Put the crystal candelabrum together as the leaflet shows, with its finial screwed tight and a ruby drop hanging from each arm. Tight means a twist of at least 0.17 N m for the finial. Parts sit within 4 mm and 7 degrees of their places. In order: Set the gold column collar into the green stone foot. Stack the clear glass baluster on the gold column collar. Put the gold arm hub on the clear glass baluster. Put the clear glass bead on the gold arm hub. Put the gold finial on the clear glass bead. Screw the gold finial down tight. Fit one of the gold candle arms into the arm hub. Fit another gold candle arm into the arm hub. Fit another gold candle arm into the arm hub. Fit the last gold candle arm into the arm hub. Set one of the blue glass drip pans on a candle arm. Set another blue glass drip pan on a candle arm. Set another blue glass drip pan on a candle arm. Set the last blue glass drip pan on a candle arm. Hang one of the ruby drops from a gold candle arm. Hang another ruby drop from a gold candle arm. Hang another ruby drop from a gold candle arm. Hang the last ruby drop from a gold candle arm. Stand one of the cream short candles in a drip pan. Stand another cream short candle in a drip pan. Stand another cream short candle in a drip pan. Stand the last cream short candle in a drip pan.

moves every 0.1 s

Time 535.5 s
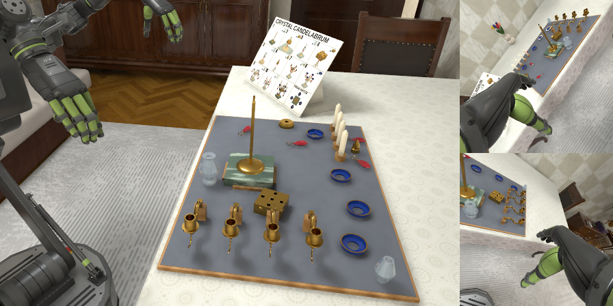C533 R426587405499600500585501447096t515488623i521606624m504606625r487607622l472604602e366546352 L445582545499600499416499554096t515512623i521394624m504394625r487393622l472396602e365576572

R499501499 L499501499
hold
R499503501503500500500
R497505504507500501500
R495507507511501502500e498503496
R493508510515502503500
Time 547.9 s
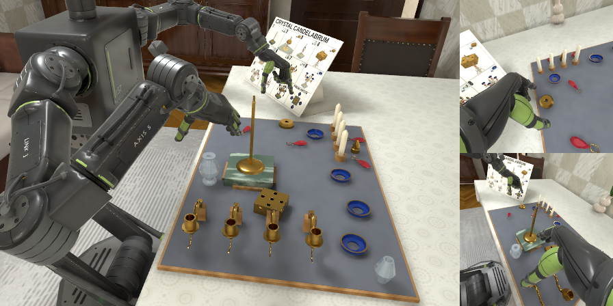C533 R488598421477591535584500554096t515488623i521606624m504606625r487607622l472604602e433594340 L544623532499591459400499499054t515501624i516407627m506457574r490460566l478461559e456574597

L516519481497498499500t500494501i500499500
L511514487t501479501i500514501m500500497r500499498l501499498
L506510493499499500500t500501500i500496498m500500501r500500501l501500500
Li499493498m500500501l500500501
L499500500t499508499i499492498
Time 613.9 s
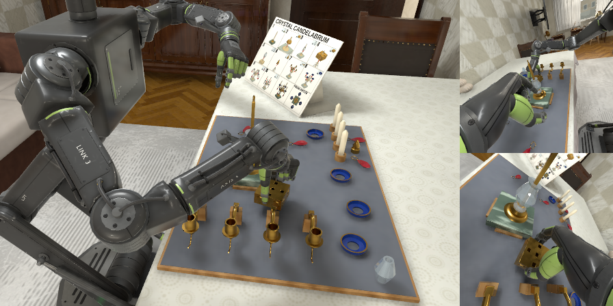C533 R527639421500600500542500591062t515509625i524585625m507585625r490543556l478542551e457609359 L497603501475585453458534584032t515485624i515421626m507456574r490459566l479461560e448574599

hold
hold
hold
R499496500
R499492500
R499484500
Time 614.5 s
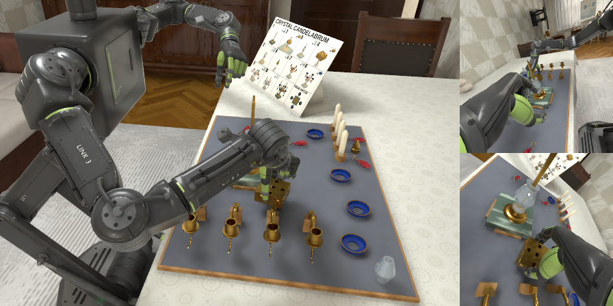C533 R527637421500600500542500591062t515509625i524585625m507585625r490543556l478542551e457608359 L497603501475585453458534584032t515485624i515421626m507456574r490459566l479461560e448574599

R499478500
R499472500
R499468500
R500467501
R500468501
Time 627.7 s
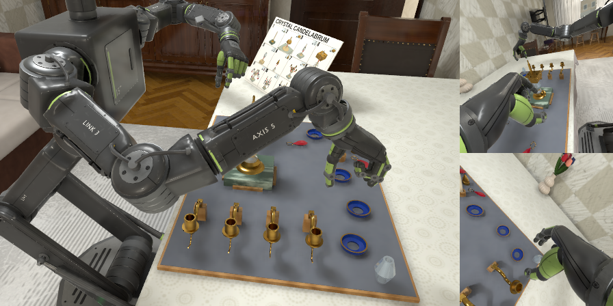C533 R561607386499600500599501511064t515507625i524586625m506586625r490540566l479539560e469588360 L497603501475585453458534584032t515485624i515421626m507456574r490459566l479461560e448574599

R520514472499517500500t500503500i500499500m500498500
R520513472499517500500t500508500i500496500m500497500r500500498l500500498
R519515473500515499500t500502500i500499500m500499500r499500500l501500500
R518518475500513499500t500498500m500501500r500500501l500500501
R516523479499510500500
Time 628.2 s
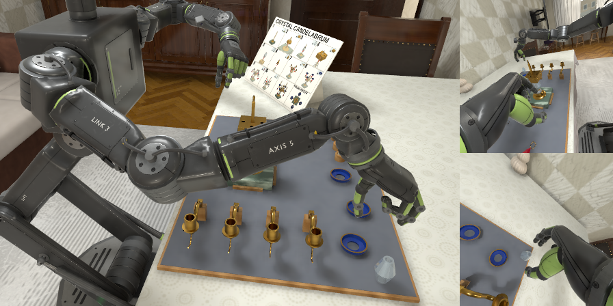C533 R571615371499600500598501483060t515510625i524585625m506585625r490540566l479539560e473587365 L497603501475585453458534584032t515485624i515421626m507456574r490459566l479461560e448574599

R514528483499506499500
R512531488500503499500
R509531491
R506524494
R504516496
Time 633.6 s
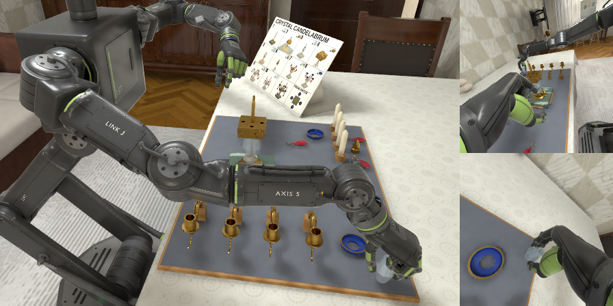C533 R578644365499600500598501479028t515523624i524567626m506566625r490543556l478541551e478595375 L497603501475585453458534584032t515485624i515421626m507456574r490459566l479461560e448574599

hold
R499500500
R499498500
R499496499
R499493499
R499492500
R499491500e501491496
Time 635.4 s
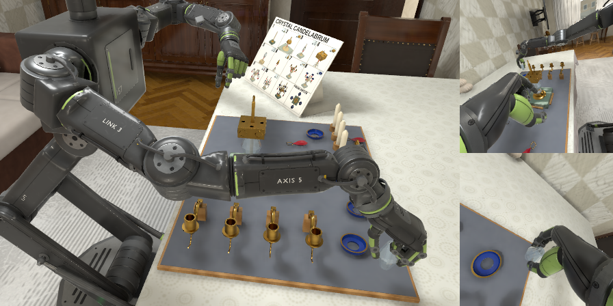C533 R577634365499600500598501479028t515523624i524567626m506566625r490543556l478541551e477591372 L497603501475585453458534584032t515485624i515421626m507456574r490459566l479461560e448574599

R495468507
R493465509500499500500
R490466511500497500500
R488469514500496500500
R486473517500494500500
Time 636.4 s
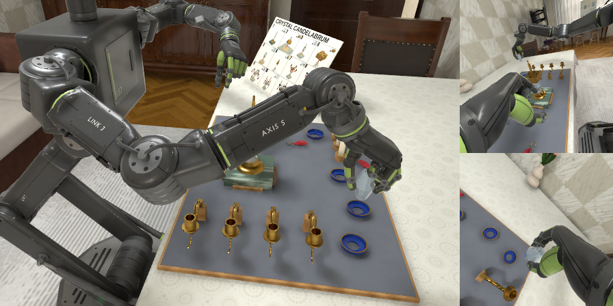C533 R564605384500600500600500502028t515524624i524567626m506566625r490543556l478541551e472585362 L497603501475585453458534584032t515485624i515421626m507456574r490459566l479461560e448574599

R479485530500487501500
R479486530501486501500t502528491i498483495m499488495
R479486529501486500500
R478486528500487500500
R477486527500487500500
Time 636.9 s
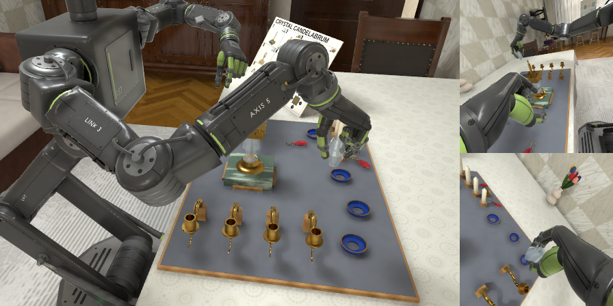C533 R553597401500600499596500527028t514524624i524567626m506566625r490543556l478541551e471585361 L497603501475585453458534584032t515485624i515421626m507456574r490459566l479461560e448574599

R477485528501486501500
R478485528501486501500
R478486529500486500500
R478486530500487500500
R478486530500487500500
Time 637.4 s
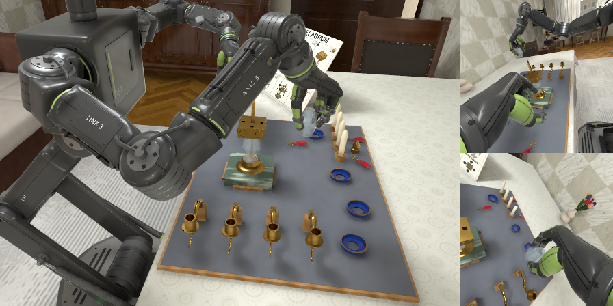C533 R542589417500600499587500550028t514524624i524567626m506566625r490543556l478541551e473583363 L497603501475585453458534584032t515485624i515421626m507456574r490459566l479461560e448574599

R477486530500487500500
R476487530501487501500
R477488529501488501500
R477489529500489500500e509488511
R478492530500492500500t504528491
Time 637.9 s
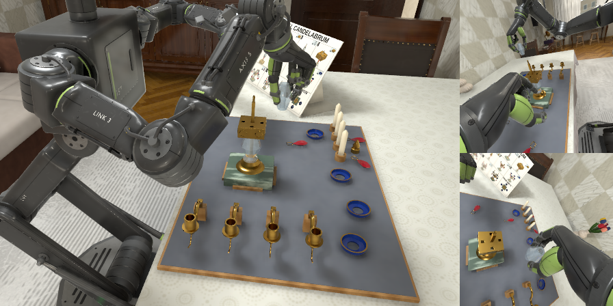C533 R530582433500600499573501569028t514524624i524567626m506566625r490543556l478541551e477580368 L497603501475585453458534584032t515485624i515421626m507456574r490459566l479461560e448574599

R479495530500494500500
R480501530500496500500
R481502530501498500500
R483505527501499501500
R485506521
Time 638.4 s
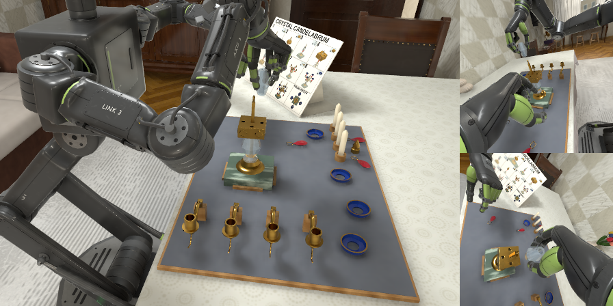C533 R520581450500600500568501573028t514524624i524567626m506566625r490543556l478541551e481579375 L497604501475585453458534584032t515485624i515421626m507456574r490459566l479461560e448574599

R489505514
R493503509
hold
R498501500
hold
hold
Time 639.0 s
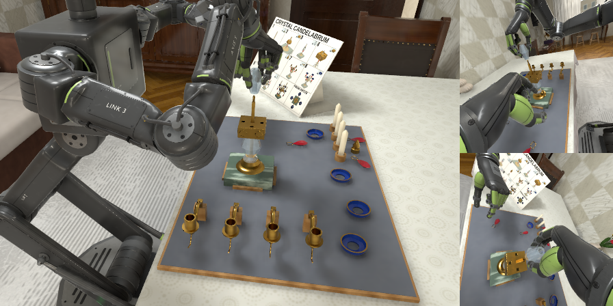C533 R517583455499600500568501573028t514524624i524567626m506566625r490543556l478541551e483580377 L497603501475585453458534584032t515485624i515421626m507456574r490459566l479461560e448574599

hold
Rt505528491i497483494
hold
R499501498500500499500
hold
hold
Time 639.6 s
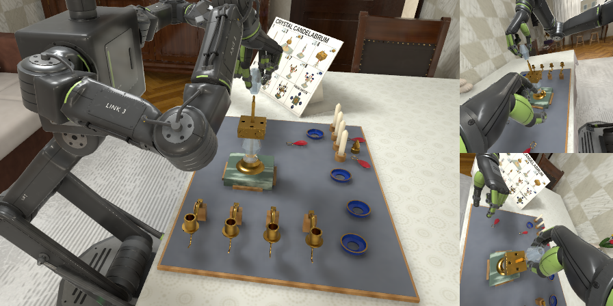C533 R517583454500600500568500573028t516524624i524567625m506565624r490543556l478541551e482580377 L497603501475585453458534584032t515485624i515421626m507456574r490459566l479461560e448574599

hold
R498501499
R497502498
R497505498
R499507498
R499508498
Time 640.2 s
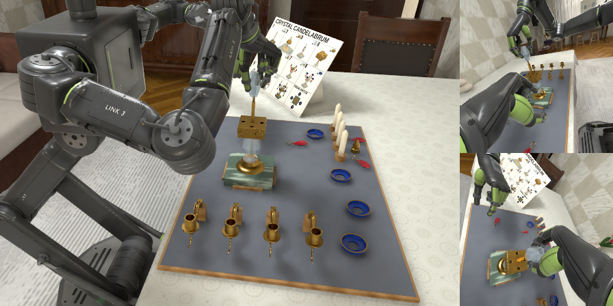C533 R517585454500600500568500573028t516524624i524567625m506565624r490543556l478541551e482581376 L497603501475585453458534584032t515485624i515421626m507456574r490459566l479461560e448574599

R498508498
R498507499t502528491m500490496
R499506499
R499505499
R499504499
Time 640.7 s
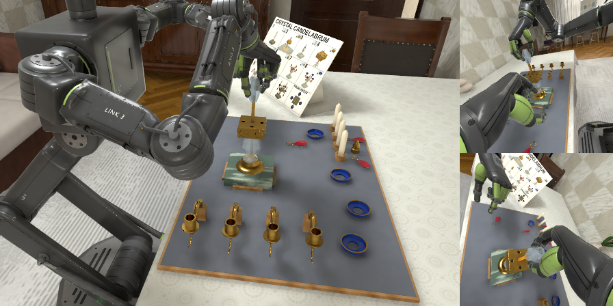C533 R517588454500600500568500574028t515524624i524567625m506565625r490543556l478541551e481583375 L497603501475585453458534584032t515485624i515421626m507456574r490459566l479461560e448574599

R499503500
R499504500
R498504500
R498504499
R499505498
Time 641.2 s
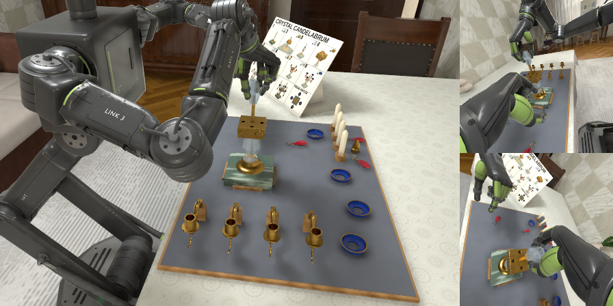C533 R517590454500600500568500573027t515524624i524567625m506565625r490543556l478541551e481584375 L497603501475585453458534584032t515485624i515421626m507456574r490459566l479461560e448574599

R499505498
hold
R498501499
hold
hold
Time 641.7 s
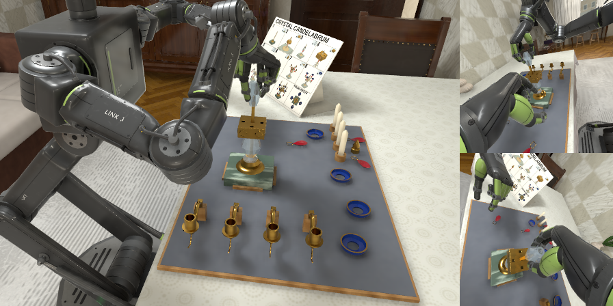C533 R517591454500600500568500573027t515524624i524567625m506565625r490543556l478541551e480585375 L497603501475585453458534584032t515485624i515421626m507456574r490459566l479461560e448574599

R499503499
R500505499
R500508499
R499511499
R498513499
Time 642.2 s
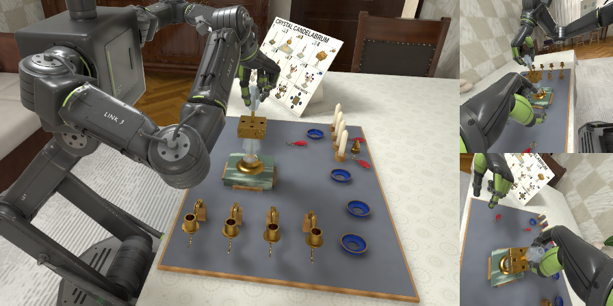C533 R517594454500600500568500573027t515524624i524567625m506565625r490543556l478541551e480587374 L497603501475585453458534584032t515485624i515421626m507456574r490459566l479461560e448574599

R498514500
R498514500
R498513499
R498511499
R498510499
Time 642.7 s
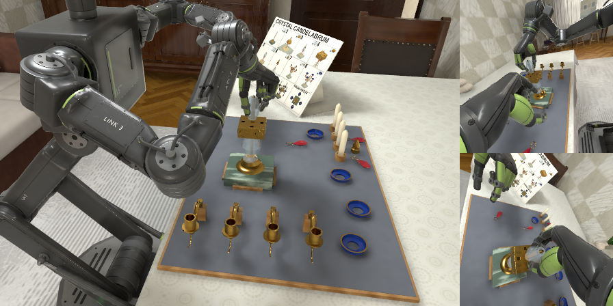C533 R517601454500600500568500573027t514524624i524567625m506565625r490543556l478541551e478591373 L497603501475585453458534584032t515485624i515421626m507456574r490459566l479461560e448574599

R499508499
R499506499
R498504499
hold
R499502499
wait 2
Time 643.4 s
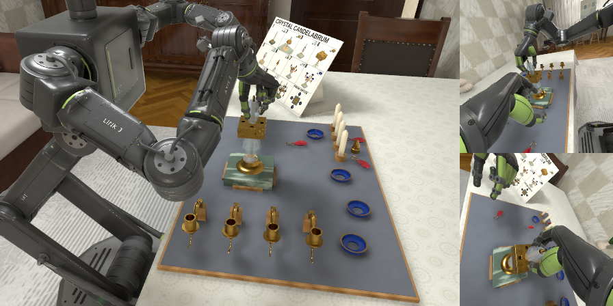C533 R517603454500600500568500573027t514524624i524567625m506565625r490543556l478541551e477593373 L497603501475585453458534584032t515485624i515421626m507456574r490459566l479461560e448574599

Rt502514497i498491498m500494498
Rt500499500i500499500m500499500
R498502499t500498500i500502500m500502500
Rt500496500i500504500m500504500
Rt500491500i500511500m500512500r500499502l500499502
Rt501491500i500512500m500515500r500497503l500499504
Rt501495500i500508500m500509500r500498506l500499503
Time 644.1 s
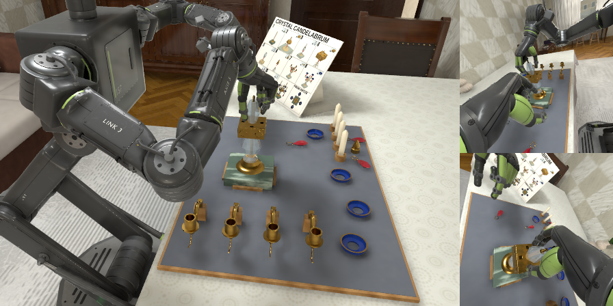C533 R517603454500600500568500574048t514514624i524578626m506578625r490541558l478540553e477593373 L497603501475585453458534584032t515485624i515421626m507456574r490459566l479461560e448574599

Rr500499503l501499505
Rr500500502
Rr500500502l501499503
Rl500500502
Rr500500502
Rr500500502l500500501
Rr500500502
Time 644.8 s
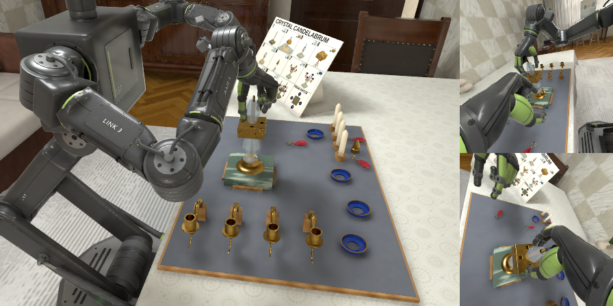C533 R517603454500600500568500573053t515513624i524580626m506581625r490540564l478539560e477593373 L497603501475585453458534584032t515485624i515421626m507456574r490459566l479461560e448574599

Rr500500502
R499499499
R499495500
R499488499
R499480498
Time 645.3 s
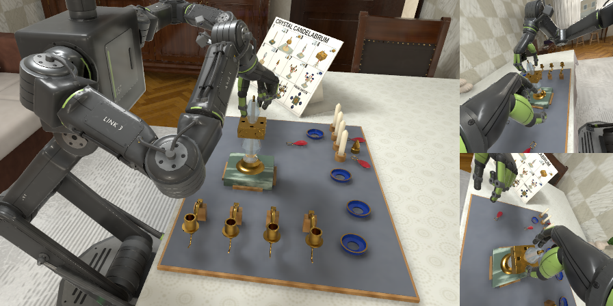C533 R517599454500600500568500573053t515513624i524580626m506581625r490540566l479539560e478591373 L497603501475585453458534584032t515485624i515421626m507456574r490459566l479461560e448574599

R499476494501499501500
R499475487503499501500
R499481478506499502500
R499488469508498503500
R497495465510498504500
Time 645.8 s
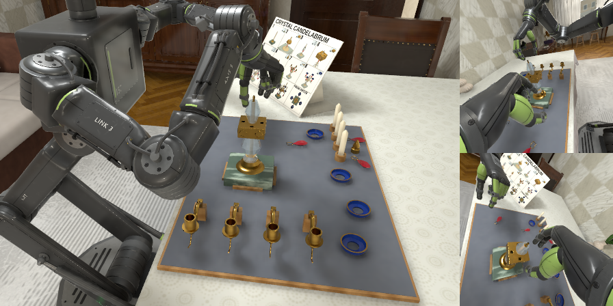C533 R516589444496599509566496575053t515513624i524580626m506581625r490540566l479539560e475588368 L497603501475585453458534584032t515485624i515421626m507456574r490459566l479461560e448574599

R493500465510498504500
R487504469510497503500
R478508475509497502500
R472510478508498501500
R468511479508498501500
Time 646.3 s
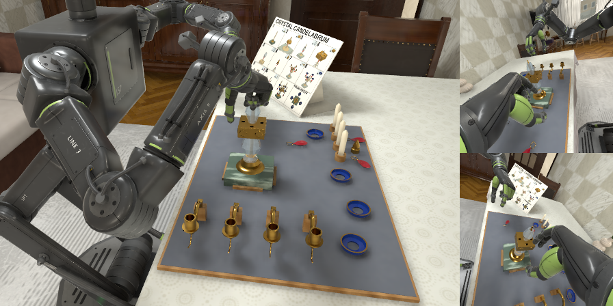C533 R506592430492596526563485576053t515513624i524580626m506581625r490540566l479539560e459596354 L497603501475585453458534584032t515485624i515421626m507456574r490459566l479461560e448574599

R467512480508497501500
R467512481508497501500
R466512481508497501500
R466512480508498501500e448495478
R467518481507498502500
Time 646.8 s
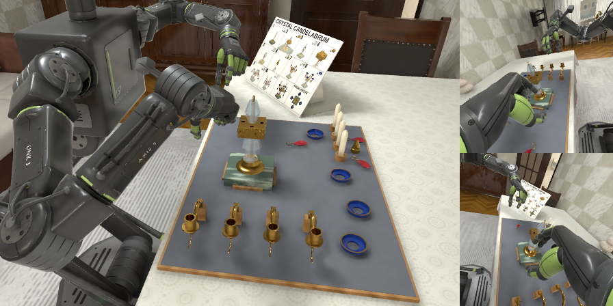C533 R488596420489591540560474576053t515513624i524580626m506581625r490540566l479539560e433600342 L497602501475585453458534584032t515485624i515421626m507456574r490459566l479461560e448574599

R470517483507498502500
R473516485506497501500e450482489
R476515486505497501500e459494496
R479515488505498501500e472519507
R484515490504499501500
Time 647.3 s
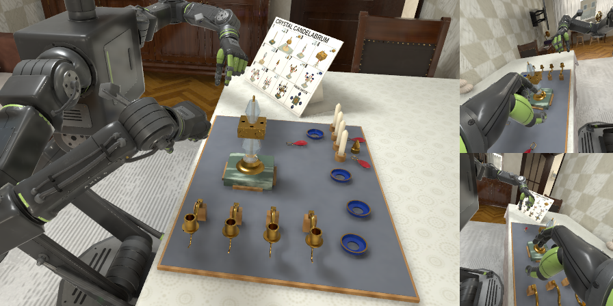C533 R475599413487586549557466575053t515513624i524580626m506581625r490540566l479539560e409598339 L496602501475585453458534584032t515485624i515421626m507456574r490459566l479461560e448574599

R489513493503499501500
R494511497
R499509499
hold
hold
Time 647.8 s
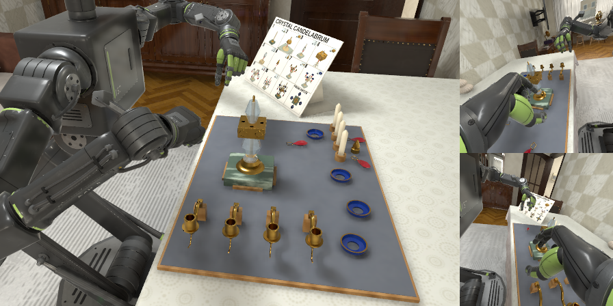C533 R473600412486585550557466575053t515513624i524580626m506581625r490540566l479539560e406603341 L496602501475585453458534584032t515485624i515421626m507456574r490459566l479461560e448574599

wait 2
R500508500
R500510500
R500512500
R500512501
hold
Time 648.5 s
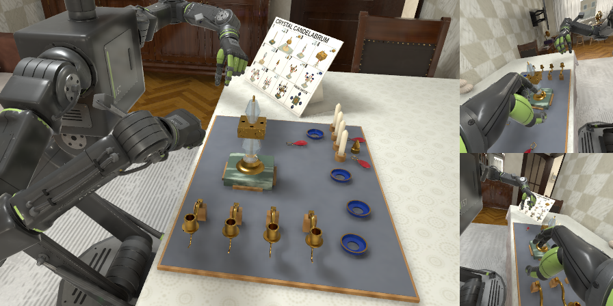C533 R473602412486585550557466575053t515513624i524580626m506581625r490540566l479539560e405604341 L496602501475585453458534584032t515485624i515421626m507456574r490459566l479461560e448574599

R500508500
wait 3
Lt500503500i501496500m499501503
Lt500510501i503488501m499497520
Lt500519500i505481500m498480540
Lt501522499i506483499m500446544
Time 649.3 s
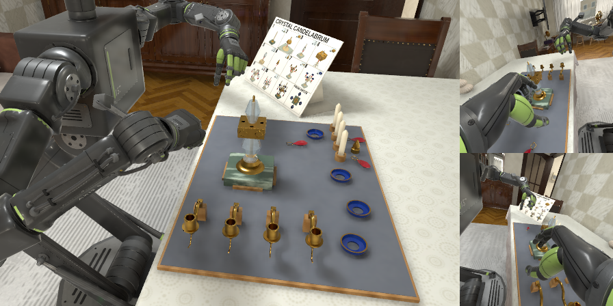C533 R473602412486585550557466575053t515513624i524580626m506581625r490540566l479539560e405604341 L496602501475585453458534584060t514500625i519405626m504445608r490459566l479461560e448574599

Lt501516498i506486498m500448527
Lm502462507
Lm501483500
hold
hold
hold
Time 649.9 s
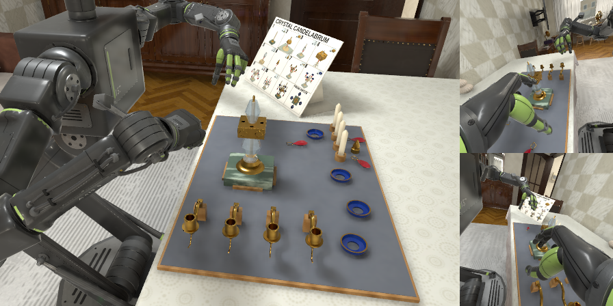C533 R473602412486585550557466575053t515513624i524580626m506581625r490540566l479539560e405604341 L496602501475585453458534584096t515512623i524394624m506394625r490459566l479461560e448574599

B508500499
B522499499
B536498498
B543498497
B541498497
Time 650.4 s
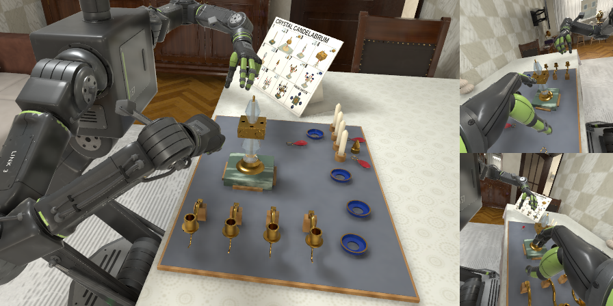C533 R485604409486585550558466574053t515513624i524580626m506581625r490540566l479539560e417605339 L510604498475585453458534584096t515512623i524394624m506394625r490459566l479461560e463574596

B531499498
B516500499
hold
hold
hold
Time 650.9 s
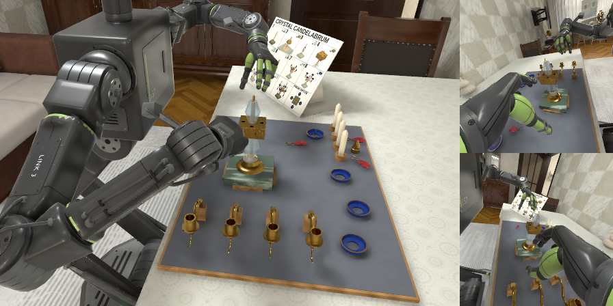C533 R493603408486585550558465574053t515513624i524580626m506581625r490540566l479539560e424605338 L517603497475585454459534584096t515512623i524394624m506394625r490459566l479461560e470574595

hold
hold
hold
hold
hold
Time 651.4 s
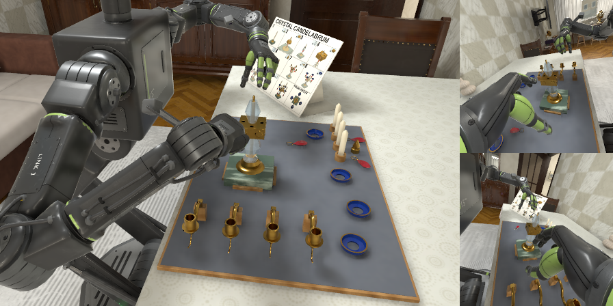C533 R494602408486585550558466574053t515513624i524580626m506581625r490540566l479539560e425604338 L518602496475585454458534584096t515512623i524394624m506394625r490459566l479461560e471574595

hold
R500501500 L504502500501500499500i500501500m500501500
L510502499502501499500t500497501
L518507498504501498500i500502501m500503500
L525511497505501497500t500495501i500505501m500505500
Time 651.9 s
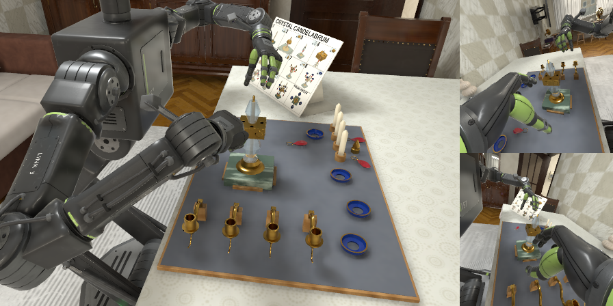C533 R493600408486585550558466574053t515513624i524580626m506581625r490540566l479539560e426603337 L522601496476587457460532586096t515510624i524395625m506395625r490459566l479461560e475575593

L531511496506502496500m500505500
L535510495508502495500t500494502i500504501m500502501
L537511494508502495500t499496500i500504500m500505500
L537512494508502495500t500494501i500503500m500504500l500500499
L537512495508502495500t500487502i500506501m500507500r500500498l500500498
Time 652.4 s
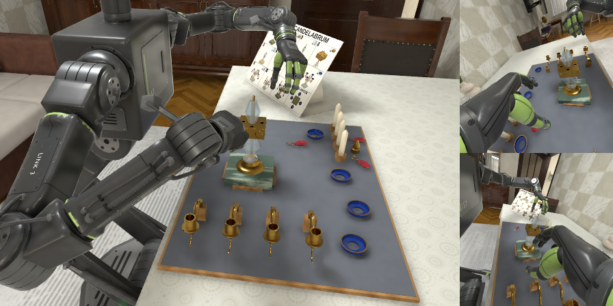C533 R494600408486585550558466574053t515513624i524580626m506581625r490540566l479539560e426603337 L541603494481593469466523591084t515502625i524404626m506403625r490459566l479461559e492579585

L537512496508502495500t500498499i500503500r500500501l500500501e529498479
L536512497508502495500t500502499m500505500l500500501
L536511496508502494500t500500498i500506499m500505500r500500501
L536512495508503494500t500499499i500502499m500505499
L536512495508503494500t500493500i500507500m500505500
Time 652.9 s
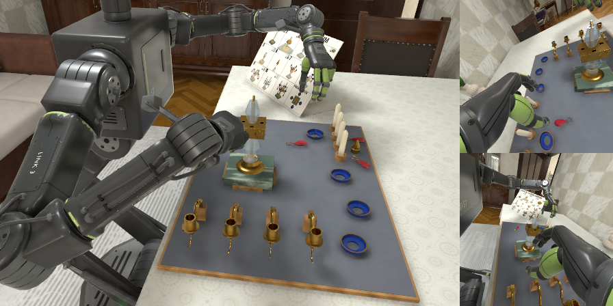C533 R494600408486585550558466574053t515513624i524580626m506581625r490540566l479539560e426603337 L562606492489598484472512595070t515496624i523411625m506411625r490459566l479461560e507578572

L535513494508502495500t500496500m500505500
L535512494508501495500t500490500i500505500m500505500e522493472
L535513495507501495500t500497500i500504500m500505500
L535506495506502496500t500496500i500504500m500505500
L534509494504501497500t500499500i500501500m500501500
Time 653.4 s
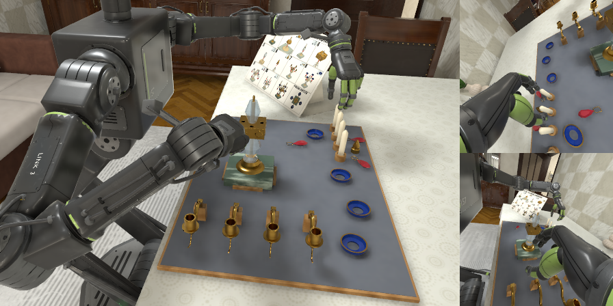C533 R494602408486585550558466574053t515513624i524580626m506581625r490540566l479539560e425604338 L582611489496600498476501597055t515489625i523418626m506419625r490459566l479461560e519577556

L533511492502501498500t500491499i500504499m500503499r500500498l500500499
L531514492501500498500t500497500i500503500m500502500r500501500l501500500
L528518493t500492499i500505499m500506499r500500499l500500499
L521523495t500502500i500501500m501500500r500500501l500500501
L514527497i500499500
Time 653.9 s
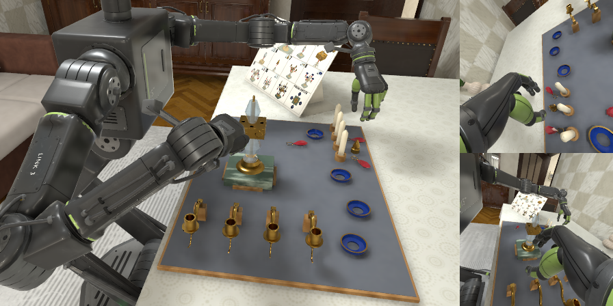C533 R494602407486585550558466574053t515513624i524580626m506581625r490540566l479539560e425604338 L598619485498600500476499597043t515481624i523423625m506424624r490460565l479461559e526578537

L508528499m500498501
L503527500
L500520501
L500513501
L500506501
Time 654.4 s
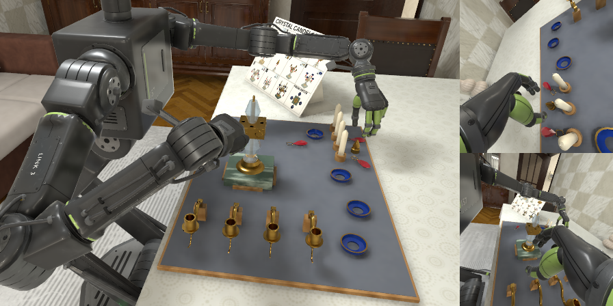C533 R494602408486585550558466574053t515513624i524580626m506581625r490540566l479539560e425604338 L600631485498600500476500597048t515485624i523422625m506421625r490460566l479461560e527583532

hold
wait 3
L499500501
L499498501
L499496502
L499496502
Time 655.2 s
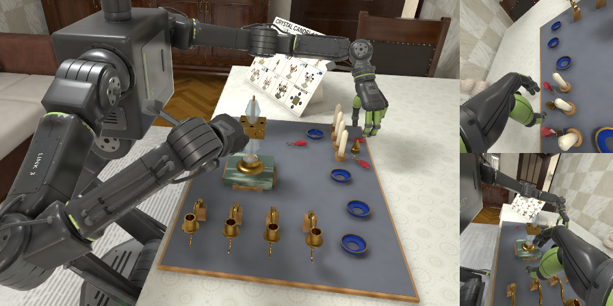C533 R494602408486585550558466574053t515513624i524580626m506581625r490540566l479539560e425604338 L600631485498600500476500597048t515485624i523422625m506422625r490460566l479461560e527583533

L499498501
hold
L499500501
hold
Lt500499500m500501500
L499502500i500501500
L498504500t500498500i500502500m500502500
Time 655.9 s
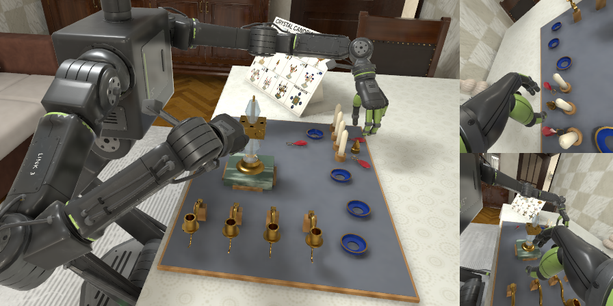C533 R494602408486585550558466574053t515513624i524580626m506581625r490540566l479539560e425604338 L600630485498600500476500597047t515484624i523422625m506422625r490460566l479461560e527583533

L498507500t500495500m500502499l500500499
L498510500t500497500i500503500m500503500e501498501
L498512499t500494500i500503500m500504500
L498513500t500499500i500503500m500502500
L498515501t500494499i500503500m500502499
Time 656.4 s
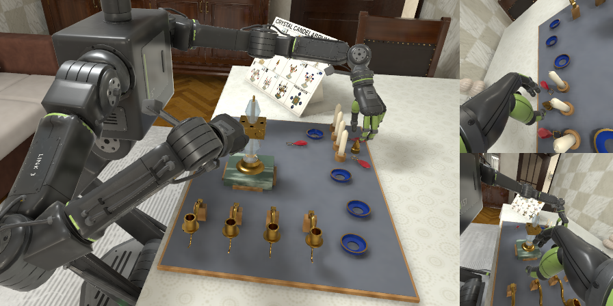C533 R494602408486585550558466574053t515513624i524580626m506581625r490540566l479539560e425604338 L599635484498600500476500597037t515479624i523426625m506427625r490460566l479461559e526585533

L499516501t500501500i500501500m501500500l500500501
L499515501
L499515500m500499501
L500515500
L500515500
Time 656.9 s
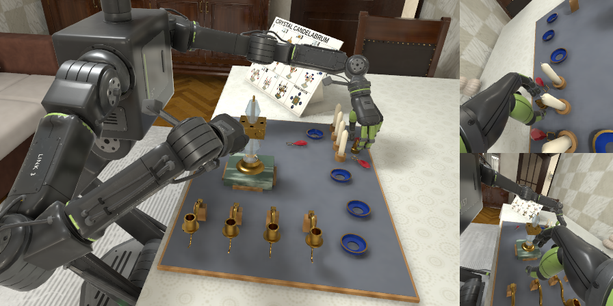C533 R494602408486585550558466574053t515513624i524580626m506581625r490540566l479539560e425604338 L599643484498600500476500597038t515479624i523427625m506426625r490460566l479461560e526589531

L499514501
L499511501
L499508501
L499505501
hold
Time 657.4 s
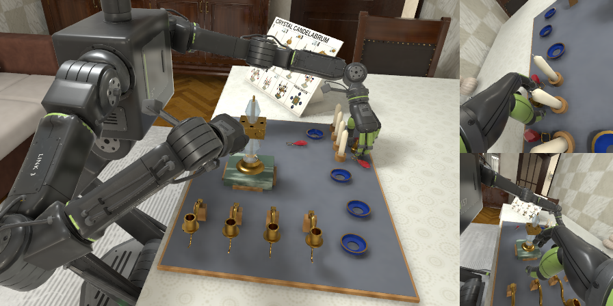C533 R494602408486585550558466574053t515513624i524580626m506581625r490540566l479539560e425604338 L599648484498600500476500597038t515479624i523427625m506426626r490460566l479461560e526591530

L500501500
hold
hold
L500501502
hold
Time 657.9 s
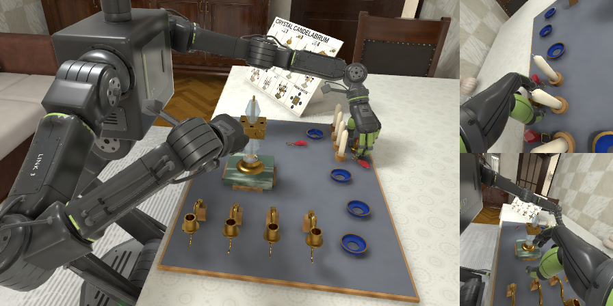C533 R494602407486585550558466574053t515513624i524580626m506581625r490540566l479539560e425604338 L599648484498600500476500597038t515479624i523427625m506426626r490460566l479461560e526591529

L500501501
hold
hold
Lt500495500i500504500m500505500
hold
